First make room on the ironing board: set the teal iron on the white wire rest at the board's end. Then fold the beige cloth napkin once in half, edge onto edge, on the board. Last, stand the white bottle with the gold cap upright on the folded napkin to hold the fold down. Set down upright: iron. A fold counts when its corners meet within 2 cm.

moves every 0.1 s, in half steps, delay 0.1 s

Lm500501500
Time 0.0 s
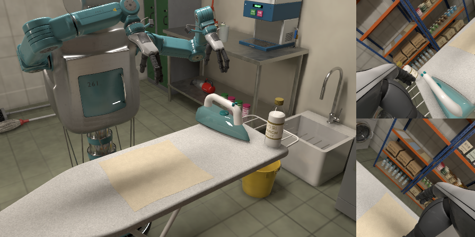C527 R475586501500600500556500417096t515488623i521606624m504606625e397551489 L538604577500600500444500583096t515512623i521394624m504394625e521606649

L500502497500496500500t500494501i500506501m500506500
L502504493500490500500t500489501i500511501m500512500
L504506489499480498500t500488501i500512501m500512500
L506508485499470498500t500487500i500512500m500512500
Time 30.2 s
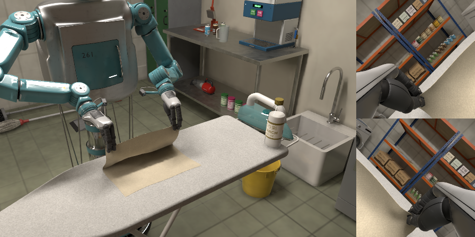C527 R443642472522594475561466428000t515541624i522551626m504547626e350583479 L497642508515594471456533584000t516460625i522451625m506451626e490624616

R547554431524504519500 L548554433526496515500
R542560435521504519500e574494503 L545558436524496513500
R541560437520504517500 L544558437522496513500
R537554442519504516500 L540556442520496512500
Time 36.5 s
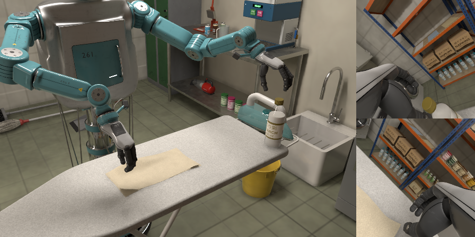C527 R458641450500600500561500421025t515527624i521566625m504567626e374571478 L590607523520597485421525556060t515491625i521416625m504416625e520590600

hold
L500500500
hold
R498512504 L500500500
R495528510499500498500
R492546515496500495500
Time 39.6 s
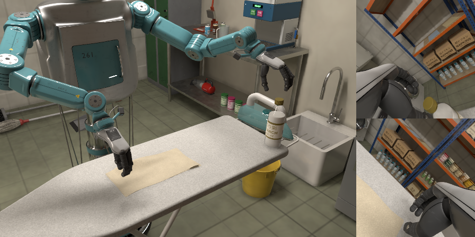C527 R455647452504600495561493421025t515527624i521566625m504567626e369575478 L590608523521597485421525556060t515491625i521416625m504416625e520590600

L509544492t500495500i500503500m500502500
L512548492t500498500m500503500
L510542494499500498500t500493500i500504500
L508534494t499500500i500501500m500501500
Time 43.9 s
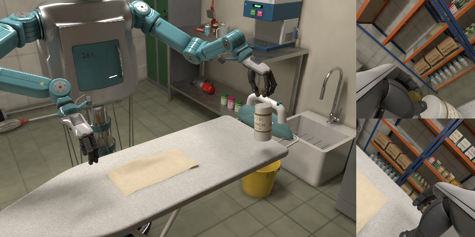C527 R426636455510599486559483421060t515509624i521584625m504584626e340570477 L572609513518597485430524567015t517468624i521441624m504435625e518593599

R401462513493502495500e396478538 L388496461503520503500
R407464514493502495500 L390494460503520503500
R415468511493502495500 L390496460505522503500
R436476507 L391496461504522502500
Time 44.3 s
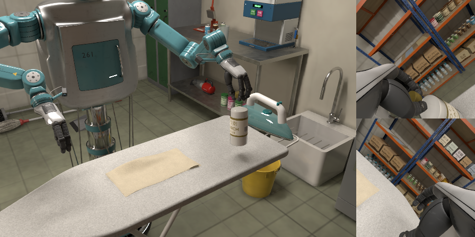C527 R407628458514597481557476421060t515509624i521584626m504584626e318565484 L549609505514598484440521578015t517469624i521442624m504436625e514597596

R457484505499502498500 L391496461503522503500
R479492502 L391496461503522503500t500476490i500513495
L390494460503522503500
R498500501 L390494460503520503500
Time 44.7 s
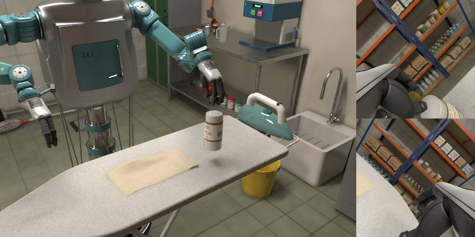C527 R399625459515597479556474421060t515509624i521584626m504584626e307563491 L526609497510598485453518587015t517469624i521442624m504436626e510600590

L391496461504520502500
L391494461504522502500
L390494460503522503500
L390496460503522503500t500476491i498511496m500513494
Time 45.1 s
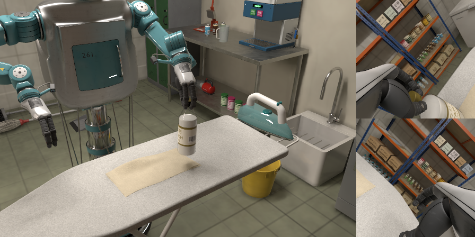C527 R399625459515597479556475421060t515509624i521584626m504584626e307563491 L503609488506599487467515593014t516469624i522443624m504436626e503601581

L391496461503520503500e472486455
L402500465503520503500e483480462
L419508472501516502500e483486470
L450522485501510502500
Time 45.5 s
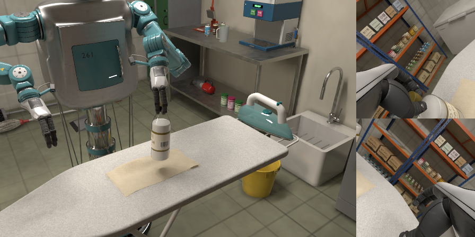C527 R399625459515597479556475421060t515509624i521584626m504584626e307563491 L481609480503599488480512597014t516469624i521443624m503436625e497599571

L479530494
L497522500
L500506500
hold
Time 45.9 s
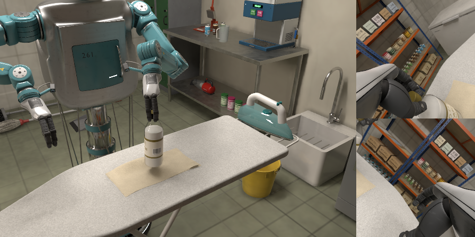C527 R399625459515597479556475421060t515509624i521584626m504584626e307563491 L477614479502599489483512598014t516469624i521443624m503436625e495600570

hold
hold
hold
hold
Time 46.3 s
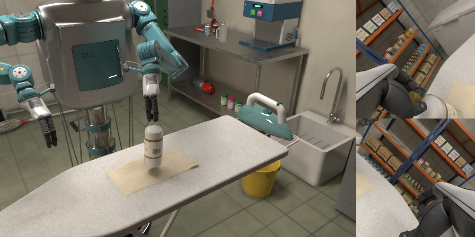C527 R399625459515597479556475421060t515509624i521584626m504584626e307563491 L477615479502599488483512598014t516469624i521443624m503436625e495600570

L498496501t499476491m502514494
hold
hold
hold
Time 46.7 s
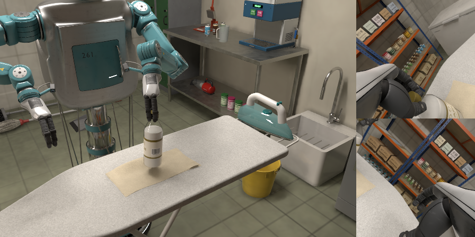C527 R399625459515597479556475421060t515509624i521584626m504584626e307563491 L476615479502599489483512598014t515469624i521444624m504436625e495600570

L500512503
L500526503
L500528500i499509496
L500520500
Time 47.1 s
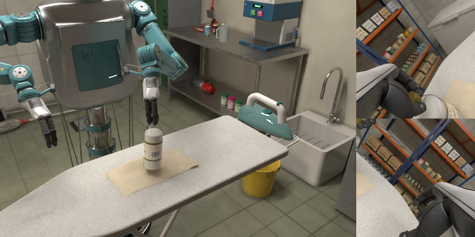C527 R399625459515597479556475421060t515509624i521584626m504584626e307563491 L476618479502599489483512598014t514469624i521444624m504435626e494602571

L500516500
L500514500
L500506500
hold
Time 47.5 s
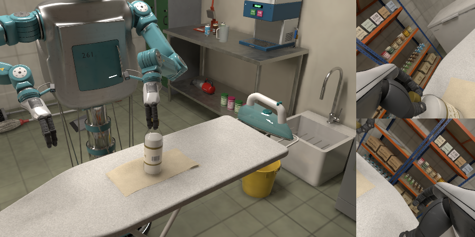C527 R399625459515597479556475421060t515509624i521584626m504584626e307563491 L476622479502599488483512598014t514469624i521444624m504435626e494603573

hold
L501504502t502476491m501515493
hold
L501506502t501487496i500504498m500508497
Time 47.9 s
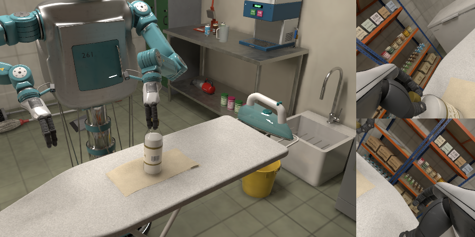C527 R399625459515597479556475421060t515509624i521584626m504584626e307563491 L476622479502599488483512598014t514469624i521444624m504435626e494603573

Lt499500500i500500501m499500500
Lt500501500i500499500m500499500
Lt500502500i500499500m500499500
Lt500502500i500498500m501499500
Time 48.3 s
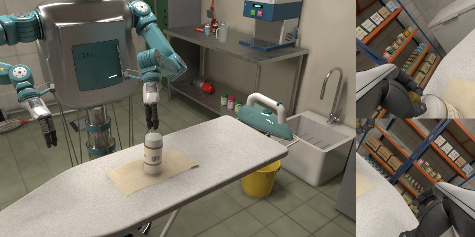C527 R399625459515597479556475421060t515509624i521584626m504584626e307563491 L476622479502599488483512598018t514470624i521442625m504433626e494604573

Lt500503500i500497500m500498500
Lt500509500i500487500m500492499
Lt500515500i500479500m500487499
Lt501517500i500474499m500484499
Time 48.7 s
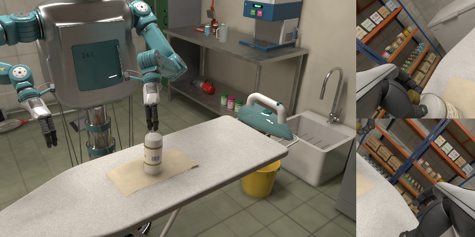C527 R399625459515597479556475421060t515509624i521584626m504584626e307563491 L476623479502599488483512598031t514477624i521433625m504428625e494604573

Lt501513500i499478499m500488500
Li500492500m500495500
Li500501501
Li500505501
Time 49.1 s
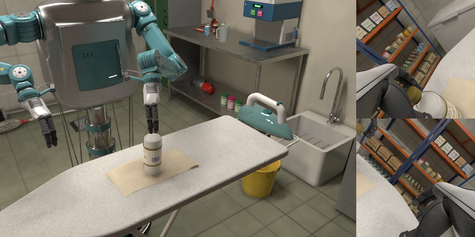C527 R399625459515597479556475421060t515509624i521584626m504584626e307563491 L477623479502599488483512598064t515492624i521411624m504414625e494604573

Li500503501
L500490500
L500474503
L498456504
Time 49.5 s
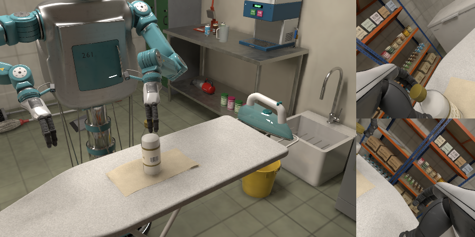C527 R399625459515597479556475421060t515509624i521584626m504584626e307563491 L477621479502599488483512598063t515492624i521415625m504415625e494604573

L498446507
L497446521
L497456542e527486511
L493468566e543488532
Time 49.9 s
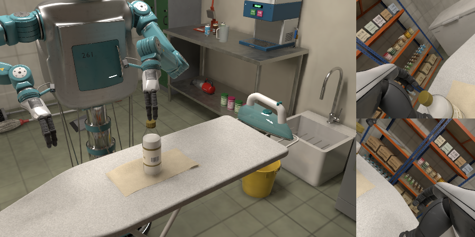C527 R399625459515597479556475421060t515509624i521584626m504584626e307563491 L476611483502599488483512598062t515492624i521415626m504415625e495600571

L491480589e543500548
L490486600
L492490599
L492492583
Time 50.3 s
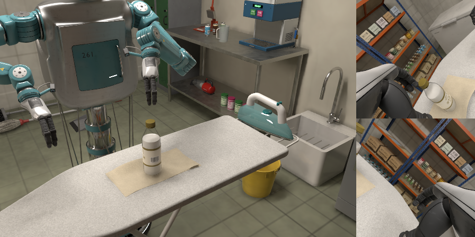C527 R399625459515597479556475421060t515509624i521584626m504584626e307563491 L474606501502599487483513598062t515492624i521415626m504415625e503600580

L494494560
L496498535
L499500514
hold
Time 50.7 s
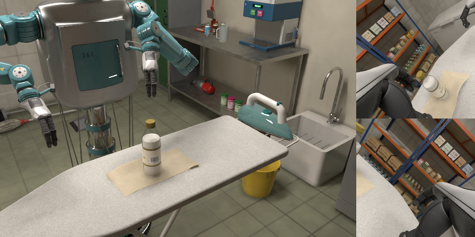C527 R399625459515597479556475421060t515509624i521584626m504584626e307563491 L473605512502599488483512598062t515492624i521415626m504415625e506602587

L500500500
hold
hold
hold
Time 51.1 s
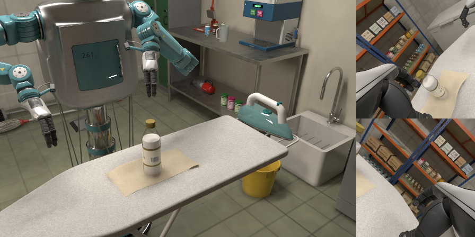C527 R399625459515597479556475421060t515509624i521584626m504584626e307563491 L473605512502599488483512598062t515492624i521415626m504415625e506602587

hold
hold
hold
hold
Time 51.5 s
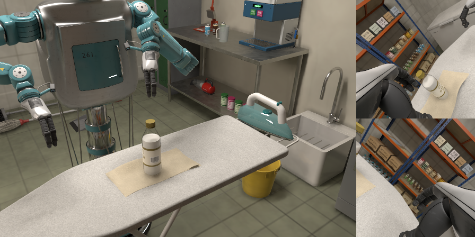C527 R399625459515597479556475421060t515509624i521584626m504584626e307563491 L473605512502599488483512598062t515492624i521415626m504415625e506602587

done
